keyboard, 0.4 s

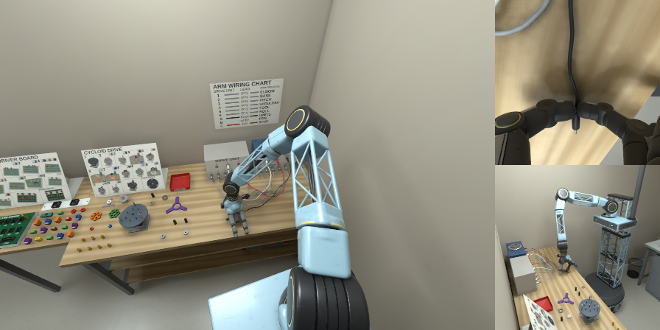R -86 1060 624, -5 99 -9, 45 -5 -89, 0, tips 0 -15 157, 30 120 161, 0 9 160, -30 119 162. Base. Camera 1076, 0 71 70, 100 0 0

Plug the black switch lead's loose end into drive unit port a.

> r14 index 0 -2 2 ring 0 -3 2
